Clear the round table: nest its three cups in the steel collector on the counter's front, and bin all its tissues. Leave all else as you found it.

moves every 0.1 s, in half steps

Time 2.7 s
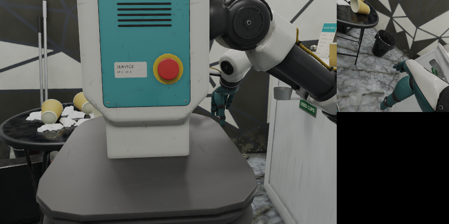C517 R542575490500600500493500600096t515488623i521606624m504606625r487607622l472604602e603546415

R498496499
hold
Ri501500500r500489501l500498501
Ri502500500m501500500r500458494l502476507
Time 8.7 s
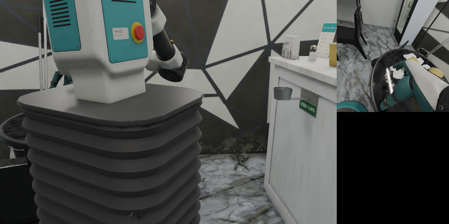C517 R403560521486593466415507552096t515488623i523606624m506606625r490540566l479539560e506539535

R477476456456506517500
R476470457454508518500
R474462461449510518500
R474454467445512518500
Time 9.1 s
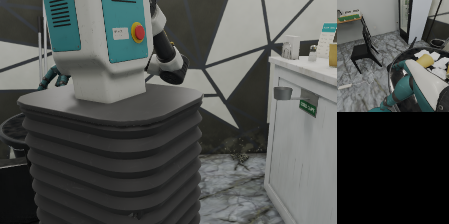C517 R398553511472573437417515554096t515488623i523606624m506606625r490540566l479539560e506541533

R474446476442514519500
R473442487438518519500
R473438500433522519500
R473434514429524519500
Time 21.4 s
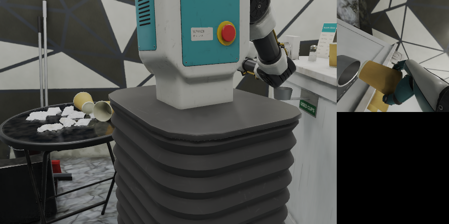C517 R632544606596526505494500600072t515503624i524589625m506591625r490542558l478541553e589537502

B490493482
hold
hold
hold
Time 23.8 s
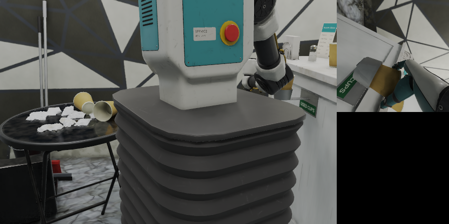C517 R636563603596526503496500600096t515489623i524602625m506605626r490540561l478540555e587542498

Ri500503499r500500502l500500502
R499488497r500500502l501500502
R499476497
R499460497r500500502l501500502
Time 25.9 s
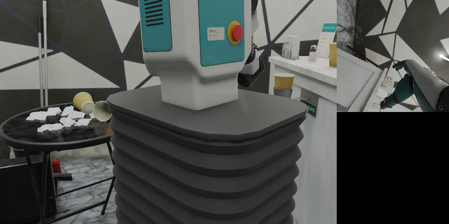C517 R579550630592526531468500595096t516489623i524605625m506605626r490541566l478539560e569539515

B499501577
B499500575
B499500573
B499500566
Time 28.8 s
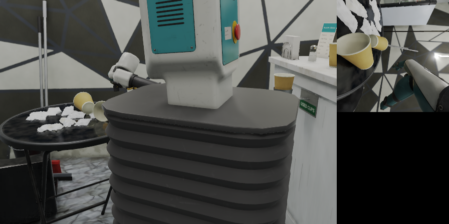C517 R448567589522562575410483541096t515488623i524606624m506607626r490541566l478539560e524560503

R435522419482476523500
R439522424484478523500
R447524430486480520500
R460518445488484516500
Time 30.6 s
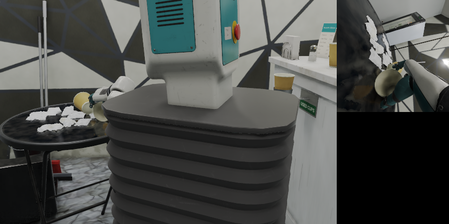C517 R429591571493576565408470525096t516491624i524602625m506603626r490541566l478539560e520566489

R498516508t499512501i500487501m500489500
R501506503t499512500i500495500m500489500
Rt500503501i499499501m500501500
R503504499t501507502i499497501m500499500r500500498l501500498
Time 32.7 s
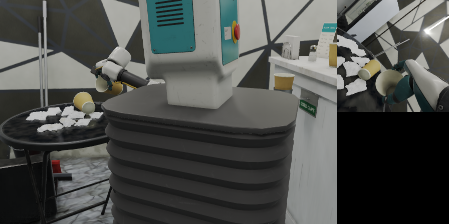C517 R430561583489584553439452563080t516500625i524595626m506594625r490542558l478541553e513560502

R512464530490528522500
R514466531490528522500
R515466534490528522500
R515468534490526522500
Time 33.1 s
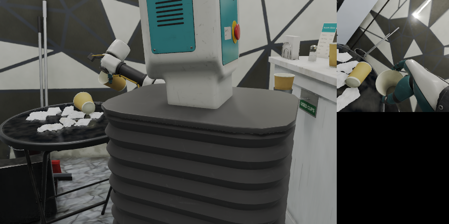C517 R432554591485586548462450578079t516500625i524595626m506594625r490542558l478541553e511556508

R514470536491526522500t499504500i500497500
R514470536491528522500
R517470535491528522500
R517470535493528523500t500505500i500496500m500497500
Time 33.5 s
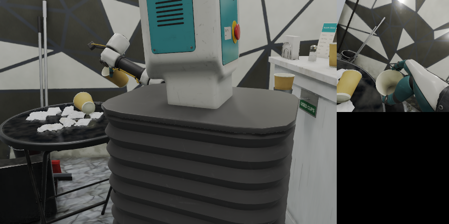C517 R435549599480587545488452587079t515501625i524595626m506594625r490542558l478541553e508552513

R517472535493526523500
R516470536493526523500
R517472535490528524500t501506500i500495500m500497500
R517472535492528525500
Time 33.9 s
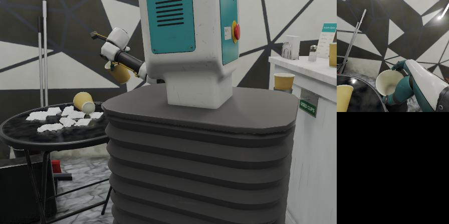C517 R438543607473585544514458590077t515501624i524594625m506593625r490542558l478541553e505547518

R517472535495526524500
R519472534493526523500
R520474532493526523500
R519474534495526524500
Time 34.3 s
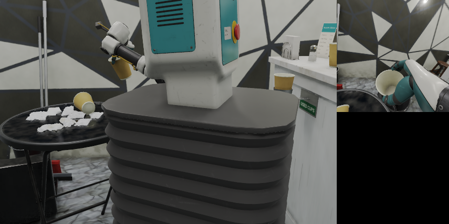C517 R442538615467582546538467586076t515501624i524593625m506592625r490542558l478541553e503542522

R517474533494526526500
R518474531494526526500
R519474529495526524500
R522476528495528524500
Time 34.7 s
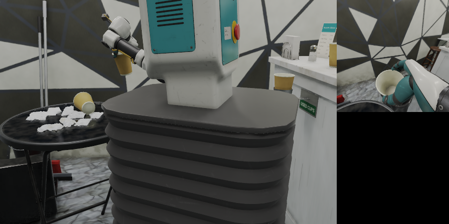C517 R445534623461577550559480578076t515501624i524593625m506592625r490542558l478541553e500537526

R522478528495526524500t500508501i499494501m500496500
R521480526495524524500
R518482522496524522500
R515486516497518516500
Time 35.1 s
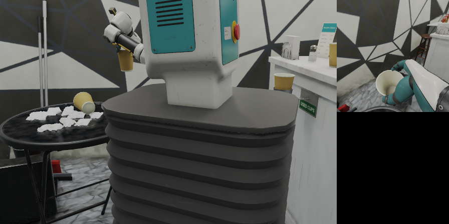C517 R449530629457572554575495566075t515502624i524592626m506591626r490542558l478541553e497531529

R509488509497512510500
R506492501
R504494497
hold
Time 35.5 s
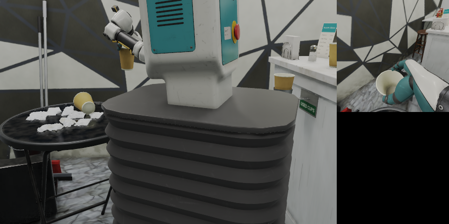C517 R451529631457571556579500562074t515502625i524592626m506591626r490542558l478541553e496529530

hold
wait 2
R499496497
hold
R499494497
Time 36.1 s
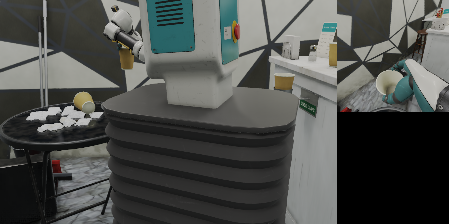C517 R450529631457571556579499562074t515502625i524591626m506591626r490542558l478541553e496529530

hold
hold
hold
R502496496 B500500498
B500500491
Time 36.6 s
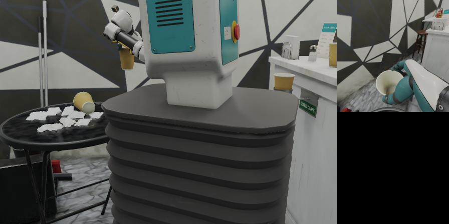C517 R451529631457571556579499561073t515502625i524591626m506590626r490542558l478541553e496529530

B500500480
B500500469
B500500460
Rt502507500 B500500451
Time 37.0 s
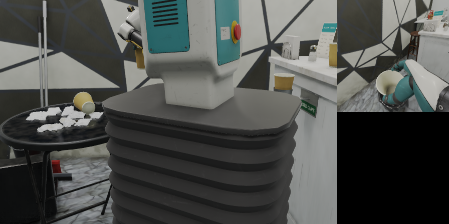C517 R473529637463571560585499553073t515502625i524591626m506590626r490542558l478541553e506529531

B500500443
B501500435
B501500430
B500500427
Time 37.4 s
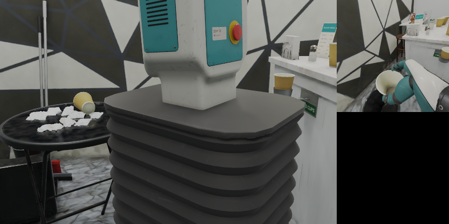C517 R517529641476571566594499535073t516503624i524591626m506590626r490542558l478541553e527529531

Rt499507501i500496500 B500500423
B500501421
B500501422
B500500423
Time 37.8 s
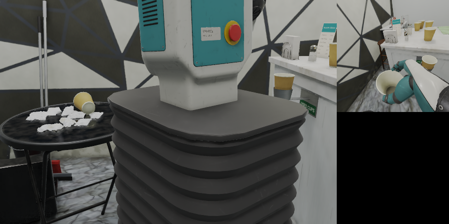C517 R569529633492571570599499512073t515503625i524591625m506590626r490542558l478541553e552529524

B500500425
B501500430
B501500435
B500500443
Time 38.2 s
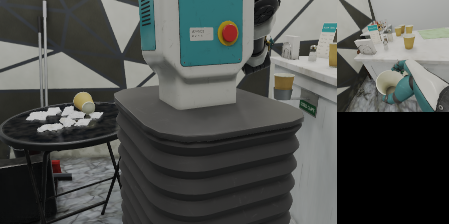C517 R608529620505571570600499493073t515503625i524591625m506590626r490542558l478541553e573529514

B500500451
B500500459
B500500470
B500500480
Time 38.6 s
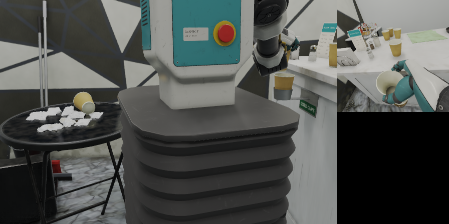C517 R633529605515571569598499480073t515503625i524591625m506590626r490542558l478541553e585529506

B500500490
hold
hold
R499502493498500499500
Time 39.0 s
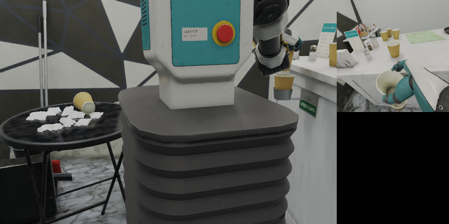C517 R635529604515571569598499479073t515503625i524591625m506590626r490542558l478541553e586529504

R502510487496500500500
R504530487493500501500
R503548488493500501500
R500566491
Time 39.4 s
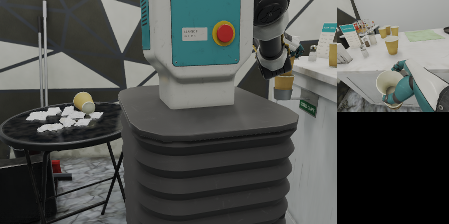C517 R636538602515574565598499479073t515503625i524591625m506590626r490542558l478541553e587531502

R498572495
R497564496
R499548497t501505500i500497500m500498500
R499530497t500502500i500499500m500499500
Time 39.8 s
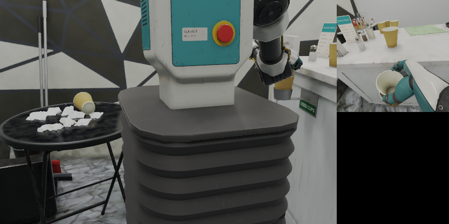C517 R636551602515574565598499479073t515503625i524592625m506590626r490542558l478541553e586536499

R497516496t500499500i500501500m500501500
Rt500497500i500503500m500504500
R499498497t500495500i500505500m500505500
Rt500488499i500509500m500513500r500499503l500500502
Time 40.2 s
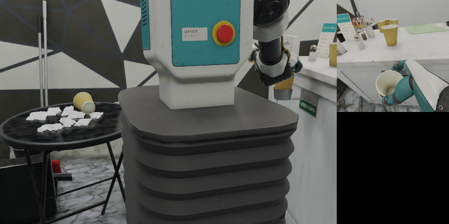C517 R636553602515574565598499479083t515498625i524596625m506595626r490542558l478541553e586537499

Rr500499505l500500503
Rt500494499r500500504l500499503
Ri500503500r500501503l500500503
R500494496r500500502
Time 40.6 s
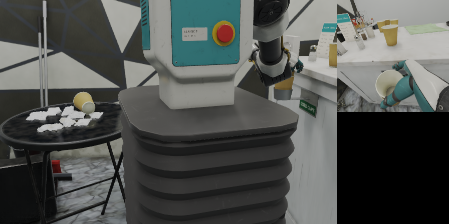C517 R636553602515574565598499479096t515489623i524604625m506605626r490541563l478540557e586537499

Rr500500502l500500502
R500496496
Rr500499501
Rr500499501
R499494497l501500501
R499488497l501499501
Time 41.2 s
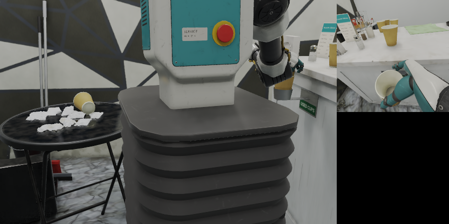C517 R636553601515574565598499479096t515489623i524603625m506605626r490540566l478540559e586537498

R499478497
R499462497
R499446497
R497444496
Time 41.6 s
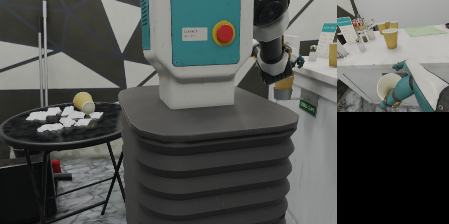C517 R636546601515574565598499479096t515489623i524603625m506605626r490540566l479539559e587535500

R497454496
R499468497
R499482497
R499492497
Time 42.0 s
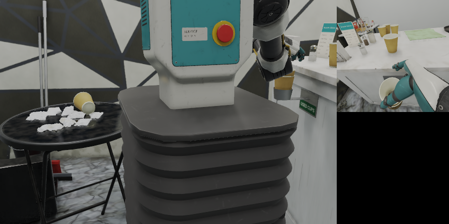C517 R636540601515574565598499479096t515489623i524603625m506605626r490540566l479539559e587533501

hold
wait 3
Rt500497499i500505498m500501499r500500501
Rt499489495i499512494m499508496r499501513l500499504
Rt499482490i498519489m499513492r497520539l500503525
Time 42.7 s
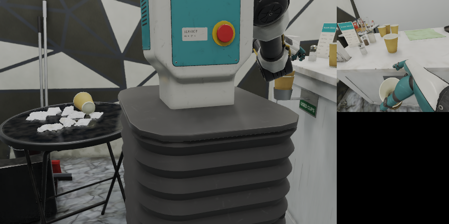C517 R637540601515574565598499479096t515482621i523609623m506610623r490540575l479538562e587533501

Rt501480486i498523484m498520487r496562545l495535545
Rt499486489i498516487m498514490r497584524l490576527
Rt498492492i499509491m499510492r500564501l488578499
Rm500506495l496547482
